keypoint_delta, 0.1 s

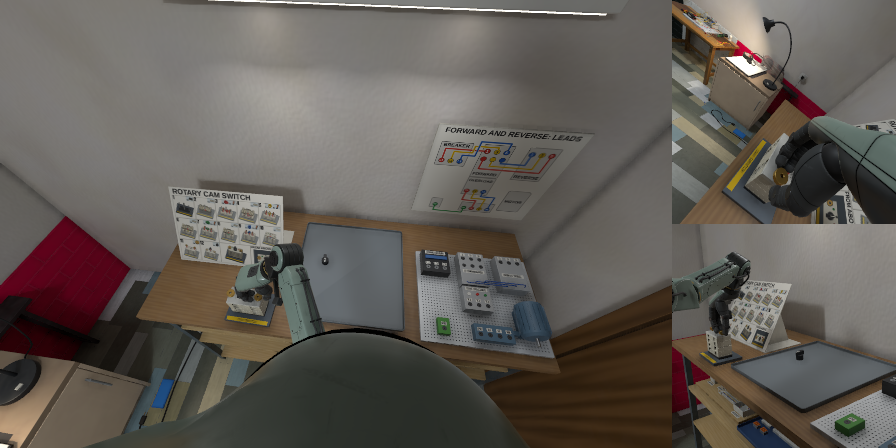R -250 840 356, 0 100 0, -100 0 9, 30, tips 19 32 149, 30 81 150, 8 81 150, -13 49 80. Base. Camera 952, 0 79 61, 100 0 0

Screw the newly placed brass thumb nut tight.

R500500502505500505495500490t500500500i500500500m500500500r500500500
